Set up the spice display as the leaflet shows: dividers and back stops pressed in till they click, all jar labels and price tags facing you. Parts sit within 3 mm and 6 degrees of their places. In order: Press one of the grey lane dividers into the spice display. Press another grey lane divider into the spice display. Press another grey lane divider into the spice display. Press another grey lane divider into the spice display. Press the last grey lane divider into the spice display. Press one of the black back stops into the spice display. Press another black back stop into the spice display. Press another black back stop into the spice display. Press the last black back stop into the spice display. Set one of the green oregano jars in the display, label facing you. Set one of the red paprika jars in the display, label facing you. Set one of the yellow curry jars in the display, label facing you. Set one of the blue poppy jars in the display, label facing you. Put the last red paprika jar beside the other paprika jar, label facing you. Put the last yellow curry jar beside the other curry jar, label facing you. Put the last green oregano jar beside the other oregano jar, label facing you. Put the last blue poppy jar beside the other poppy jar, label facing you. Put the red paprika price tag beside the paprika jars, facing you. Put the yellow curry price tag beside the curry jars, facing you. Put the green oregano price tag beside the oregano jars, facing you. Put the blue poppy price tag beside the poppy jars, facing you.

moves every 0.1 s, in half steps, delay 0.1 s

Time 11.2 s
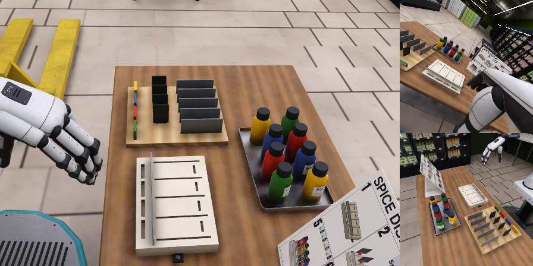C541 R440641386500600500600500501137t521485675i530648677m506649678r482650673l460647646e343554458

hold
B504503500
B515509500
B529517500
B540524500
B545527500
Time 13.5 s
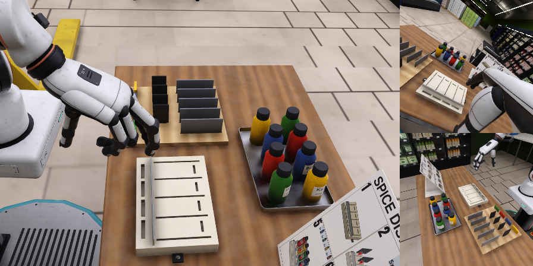C541 R465641401500600500600500501137t521484675i533648677m509649678r485557602l470554601e368554474

Rr501499487l500500473
Rr500500497l501500496
R505500504t500505501i500492501m500495500r500500498l501500497
R513502511500504500500t500510501i500487501m500489500
R523506518500508500500t500511501i500487500m500488500
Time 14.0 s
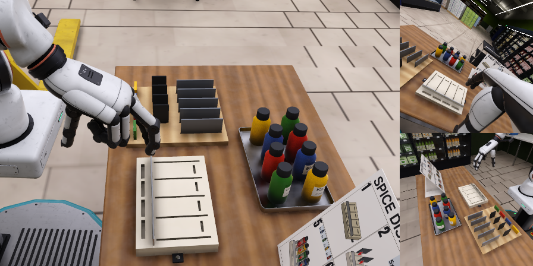C541 R466641402500600500600500499131t521490676i533640678m508644678r486557594l470555586e368554473

R531508525500510500500t500513500i500489500m500488500
R538508532500512500500t500512500i500488500m500488500
R544510537499514498500t500512500i500487500m500488500
R552510541499516498500t500513500i500488500m500488500
R560512548499520498500t500512500i500488500m500488500
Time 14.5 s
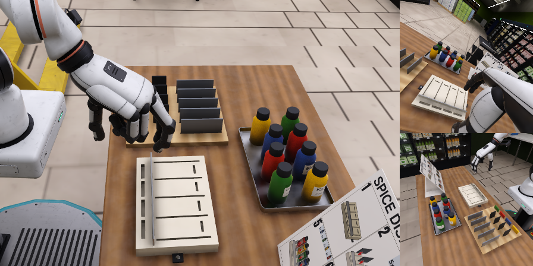C541 R477644410499600500599501487092t522509677i533620678m508624678r486557594l470555585e365554470

R561512552500522497500t500511500i500488500m501488500
R553512553500522497500t500510500i500488500m501488500
R548510552500524497500t500510500i500488500m500488500
R541510552498524497500t500510500i500488500m500488500
R534510550498524497500t500509500i500488500m500488500
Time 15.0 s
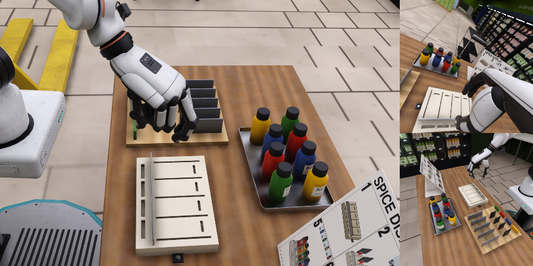C541 R492647425499600500593501463052t522527677i533599678m509603678r486557594l470555585e365553463

R531510549500524497500t500509500i500488500m500488500
R528510549502526499500t500510500i500495500m500488500
R526510553502530499500t500510500i500494500m500495500
R524512557500532500500t500511500m500494500
R523510558499534498500t500501499i500497499m500498499l500500499
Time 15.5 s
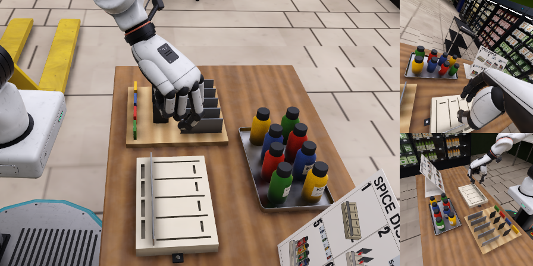C541 R499651440499600500580500440025t522542677i534587678m509589678r486557594l470555585e371552458

R520510557499536498500t500508498i499494498m500492498r500501497l500501497
R518512559502536499500t500503500i501500500m500499500r500501500l501500500
R519514560503536500500t500504500i500499500m500499500r500501500l501500500
R519514560501536502500t501510498i499496499m499496499r500501497l501500498
R519512560501536502500t500498500i500501500m500501500r500500501l500500501
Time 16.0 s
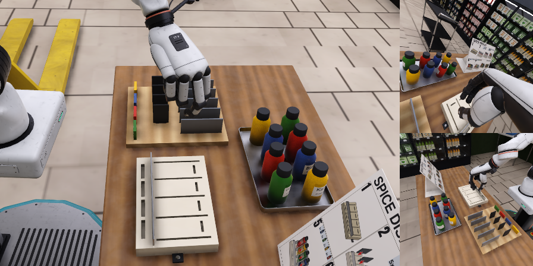C541 R504653454501600499557499418016t522548676i533584677m509585677r486558592l470556584e386552459

R519514560501536502500t499498501m500502501l500500501
R517514557501534502500t499495502i501504501
R517514557501534502500
R516516553501532502500
R517524550503530500500
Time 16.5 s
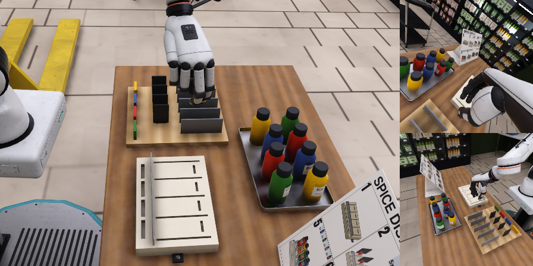C541 R509657470501600499527499404020t521546677i534587678m509587678r486557594l470556585e405555467

R515532544503524500500
R511540539503520500500
R507544527501514502500
R503544515
R500540507
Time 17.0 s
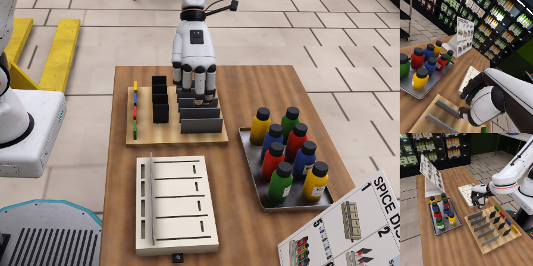C541 R512668479500600499511499401020t521546677i534587678m509587678r486557594l470556585e417561474

R500536503
R500530503
R500522503
R498514501502500499500
R499506498
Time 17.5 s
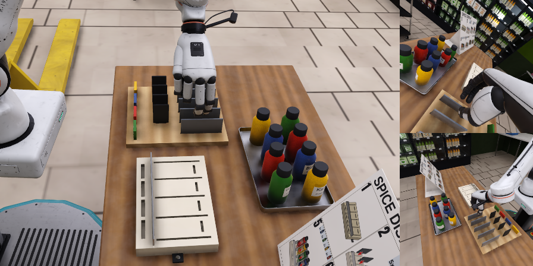C541 R513676481500600500511500401020t521546677i534587678m509587678r486557594l470556585e420563476

hold
hold
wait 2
R498496497
R495496496
hold
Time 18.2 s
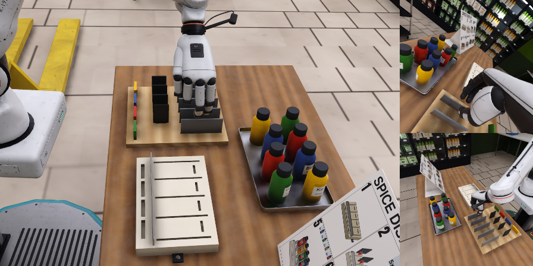C541 R512676480500600500511500401020t521546677i534587678m509587678r486557594l470556585e420563476

hold
R499498498
hold
R500502497
R504512492
R507524490
R507532490500502500500
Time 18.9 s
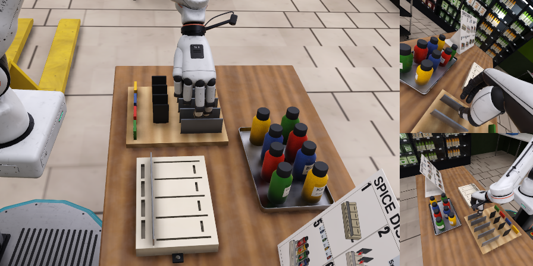C541 R513678479500600500511500401020t521546677i534587678m509587678r486557594l470556585e422564476

R505532494
R502532496
R499526496
R498520497
R497512500
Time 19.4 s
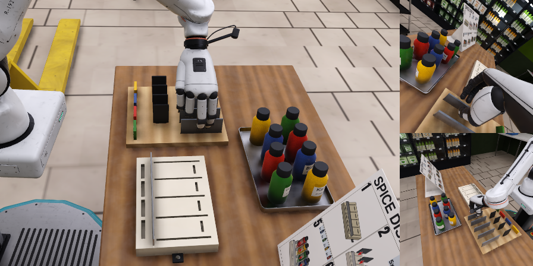C541 R515686478500600500510500401020t521546677i534587678m509587678r486557594l470556585e426566477

R497504500
hold
hold
Rt500506500i500496500m500495500
hold
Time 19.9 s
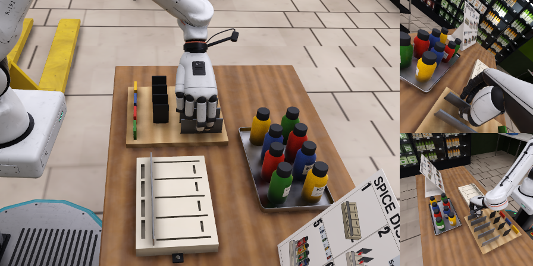C541 R514688478500600500510500401018t521547677i534586678m509586678r486557594l470556585e426567477

Rt500506500i500496500m500495500
Rt500505500i500496500m500495500
Rt500505500i500496500m500495500
Rt500505500i500496500m500495500
Rt500505500i500496500m500494500
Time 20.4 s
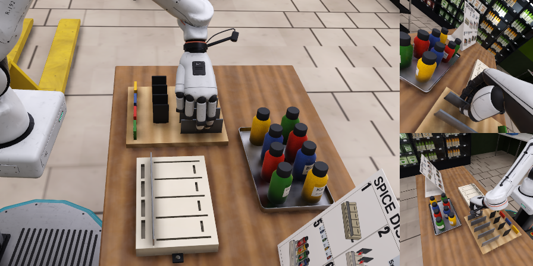C541 R514688478500600500510500401002t522555677i534579678m509578679r486557594l470556585e426567477

Rt500500499i500496500m500500499
Ri500495500
Rt501511496i499497498m500494497r500500499l500500499
Rt502523493i498494497m499489496r500500496l501500496
Rt503532488i497490495m499485494
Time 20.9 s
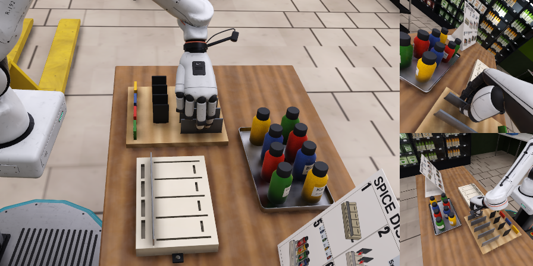C541 R514688478500600500510500401000t522556676i534577678m509576678r486557593l470556583e426567477

Rt503529489i497488495r500500496l501501496
R499496498r500500496l501501496
R499486498r500500496
R499476498m498485492r500501496l501501497
R498466497r500501496l500501497
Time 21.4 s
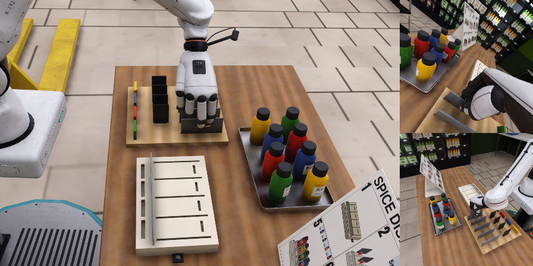C541 R515684478500600500511500401000t522557677i534577678m510576678r486558585l470557577e425566477

R498458497
R496448495r499501496l500501497
R495446484
R494452462
R492464439r500502498l500501498
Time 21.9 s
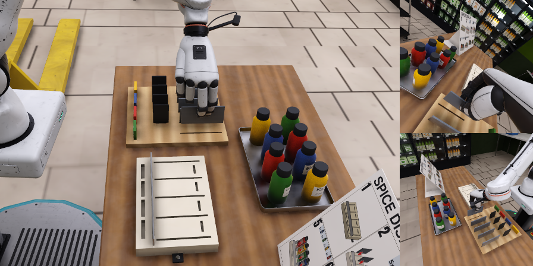C541 R514673475500600500510500401000t522557677i534577678m510576678r486558581l469558573e419562473

R490480418
R489492411
R490498408500500500500
R488500407
R486500406
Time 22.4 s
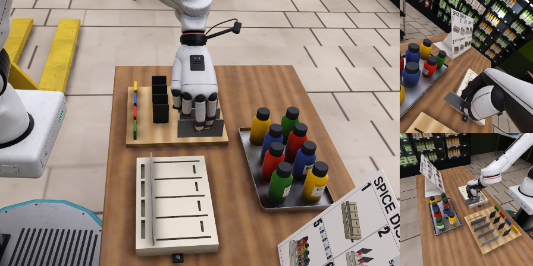C541 R511671449500600501511501401000t522557677i534577678m510576678r486560580l469559572e413558465

R486498406
R488498407m497484492r499501499
R490500408
R489500411
R490498408
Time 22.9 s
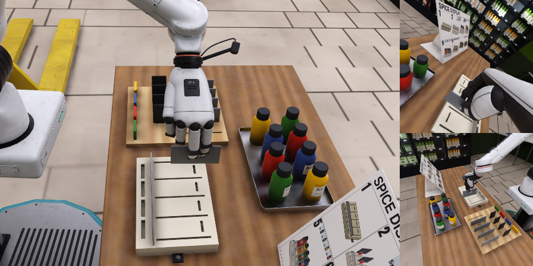C541 R509671427500600501511501401000t521557677i533577678m507576678r485561579l469559572e410556458

R488498407
R488498412
R488498417
R490498418
R492498424
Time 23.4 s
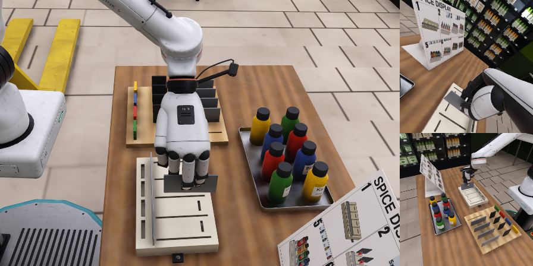C541 R506671401500600501511501401000t521557677i533577678m507576678r485561579l469559572e409556452

R492500432
R492502439
R492504449t503527490r500501500
R492508456
R494514465
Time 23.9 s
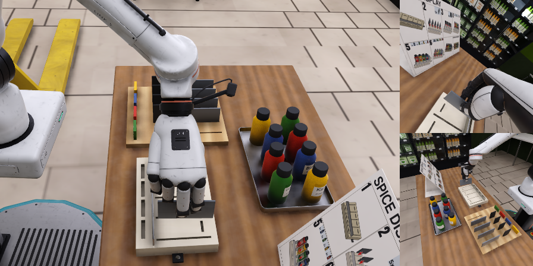C541 R505672387500600501511501401000t521557677i533577678m507576678r485561579l469559572e410557448

R497520480
R498524491
R498522497
R497514500
R498504501
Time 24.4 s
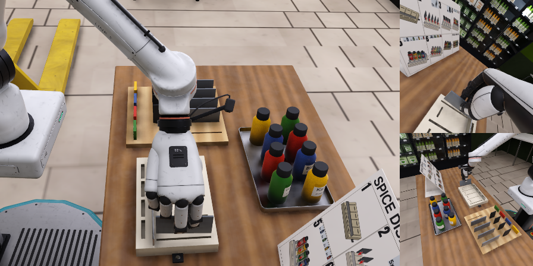C541 R504677384500600500511500401000t521557677i533577678m507576678r486561579l469559572e413558446

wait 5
R498498501t502527489m500484491
hold
hold
R500504503498498501500
R500510503497496500500
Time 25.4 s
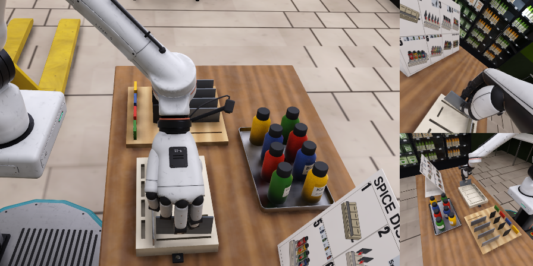C541 R504678385500600499512500401000t521557677i533577678m507575678r486561579l469559572e413558446

R498514504496494501500
R498512504496494501500
R500510503497496500500
R500508500497496500500
R498506501497498500500
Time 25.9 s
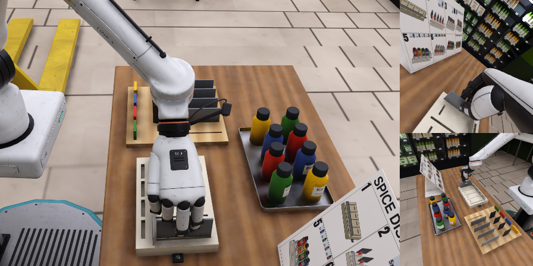C541 R505681385499600497516497401000t521557677i533577678m507575678r486561579l469559572e414559446

hold
R497498500
Rt501526490m501483491
hold
hold
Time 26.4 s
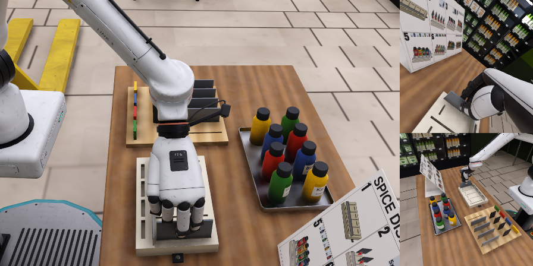C541 R505682385500600496516496401000t521557677i534577678m510575678r486561579l469559572e414559447

hold
R499498498
R499498498502498499500
hold
hold
R497498500
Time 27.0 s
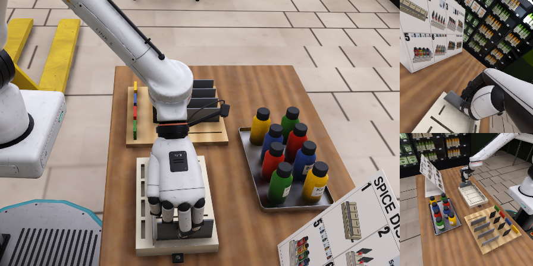C541 R505682385500600497517497401000t522557677i534577678m510575678r486561579l469559572e414559446

R496498498
hold
R497500500
R498502501
R498504501
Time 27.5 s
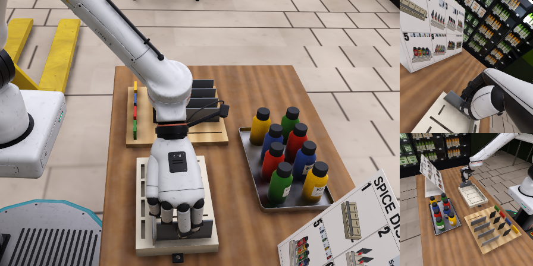C541 R504682384500600497517497401000t522557677i534577678m510575678r486561579l469559572e414559446

hold
hold
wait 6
R498502501
R498506501
R498506501i497489496m497483490
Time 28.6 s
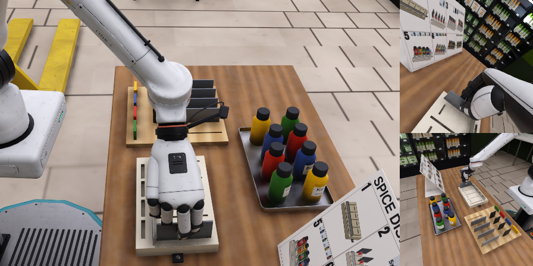C541 R504683385500600497517497401000t522557677i534577678m510575678r486561579l469559572e415559446

R498504501
R498504501
R498506501
R497508500
R497510500
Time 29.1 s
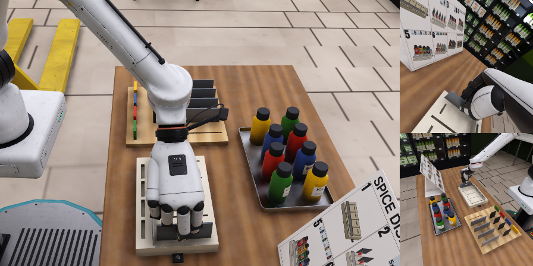C541 R504684385500600496517496401000t521557677i533577678m510575677r486561579l469559572e415559446

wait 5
R497512500
R497514500
R497516500
hold
Rt503529488i498488495m498487494
hold
hold
R497516500
hold
hold
R497520500
R497522500
R497524500
R497526500
hold
hold
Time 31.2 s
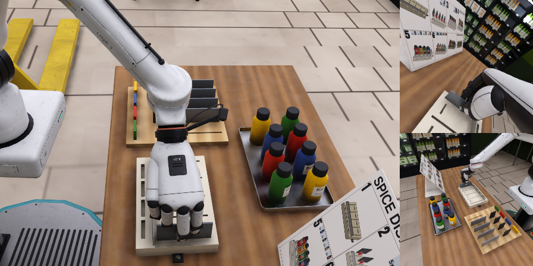C541 R505684385501600496517496401000t521557677i533577677m509575677r486561579l469559572e416559446

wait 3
R497520500
R497514500
R497508500
R497504500
R497500500
R497498500
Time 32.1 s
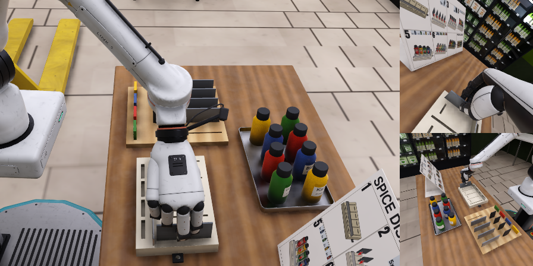C541 R504684385500600497517497401000t522557677i533577678m509576678r486561579l469559572e415559446

R497496500
R497494500
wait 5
Rt501514495i499494498m500493497
Rt500501500i500499500m500499500
Rt500499500i500501500m500501500
R500496500t500499500i500502500m499502500
Rt500499499i500502499m500502499
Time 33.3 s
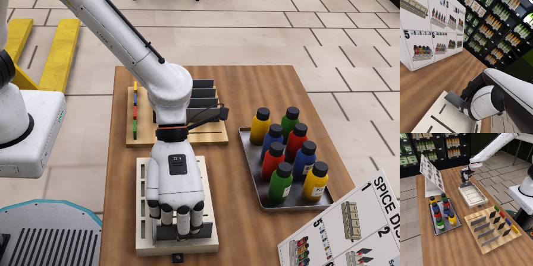C541 R504684384500600497517497401003t522554677i534579678m509577678r486561579l469559572e415559446

Rt500499500i500503500m500503500
Rt500492499i500508500m500509500r500497504l501498505
Rt500491500r500496505l500498504
Rt500493500m500506500r500497508l501497508
Rt500498500r500499505l501499504
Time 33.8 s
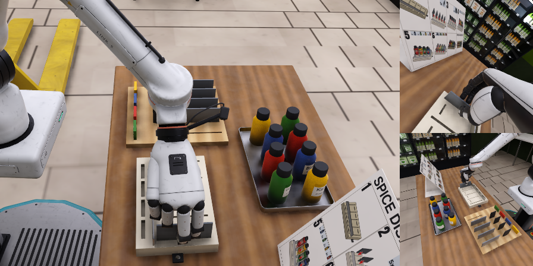C541 R505683385500600497517497401020t522546677i534587678m509586678r486557585l469557577e415559446

hold
Rr500500503l500500502
Rl500500504
Rr500500503l500500502
Rr500500503l501500503
Rr500500503
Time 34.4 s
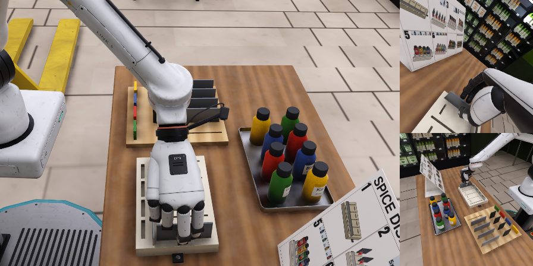C541 R505684385500600497517497401020t522546677i534587678m509587678r486557591l469556582e415559446

hold
R497492500
R497482500
R498470501l500499500
R498460501
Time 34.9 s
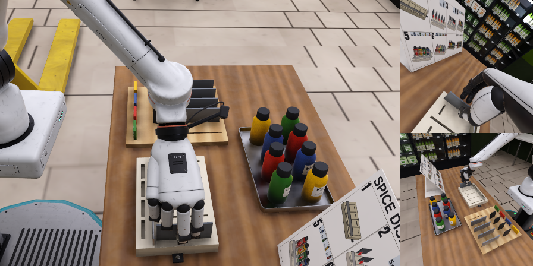C541 R504681384500600497517497401020t522546677i534587678m509587678r486557593l470556584e413558447

R498458511
R500462530
R502474553
R505486571
R506494582
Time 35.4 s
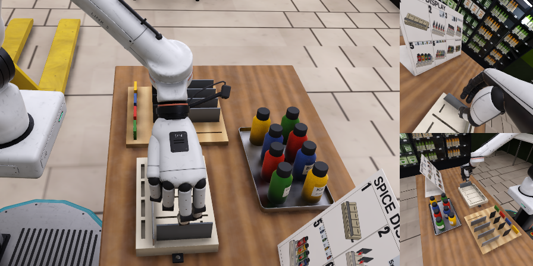C541 R505672395500600496517496401020t522546677i534587678m509587678r486557593l470555584e408556451

R507496587
R507498594
R507500597
R507502594
R507502594
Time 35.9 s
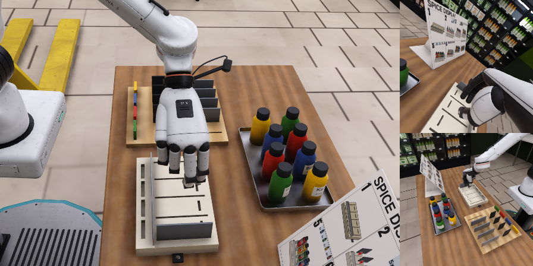C541 R507672417501600495516495401020t522546677i534587678m509587678r486557593l470555584e408556457

R507502597
R507500597
R506500592
R507500594
R507502594
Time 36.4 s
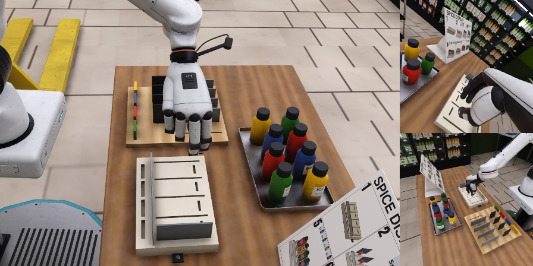C541 R509672443500600495516495401020t522546677i534587678m509587678r486557593l470555584e411557464

R507500594
R506500592
R508502591
R509502593
R505500588
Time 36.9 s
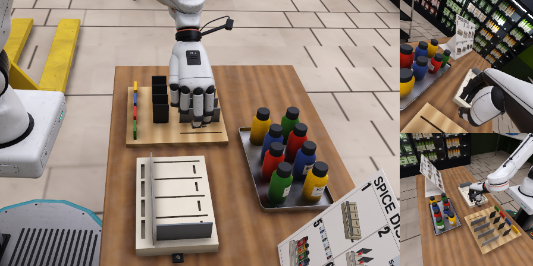C541 R511672469500600495516495401020t522546677i534587678m509587678r486557593l470555584e416560472

R505500581
R504504574
R505514561
R503526548
R500538530
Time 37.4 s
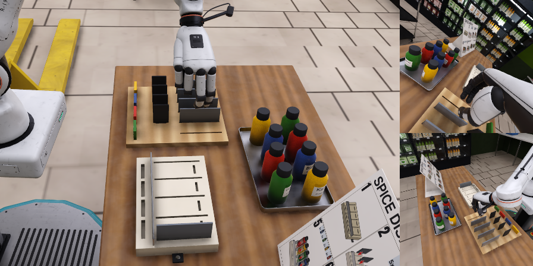C541 R513674489500600496516496401020t522546677i534587678m509587678r486557593l470555584e422565480

R498542511
R498540501
R500534497
R499528496500500500500
R498520497
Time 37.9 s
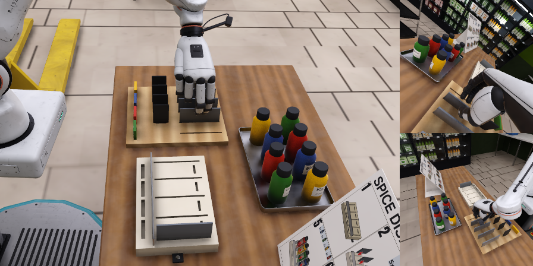C541 R513685492500600496517496401020t522546677i534587678m509587678r486557593l470555584e426568483

R499512498
hold
R498500497
hold
hold
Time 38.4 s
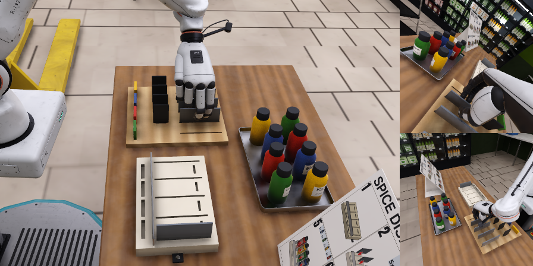C541 R513688491500600496517496401020t522546677i534587678m509587678r486557593l470555584e427569484

hold
hold
R498498497
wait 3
Rt500505500i500496500m500494500
hold
Ri500496500m500494499
Rt499504500i500496500m500494499
Rt499504500i500496500m500495500
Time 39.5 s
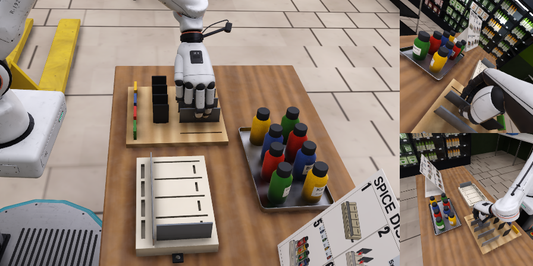C541 R513688491500600496517496401010t522551677i534583678m509581678r486557593l470555584e427569484

Rt500504500i500495500m500496500
Rt500504500i500495500m500496500
Rt500499500i500495500m500499500
Rt500499500i500495500
Rt501511496i499496498m500496497r500500499l500501499
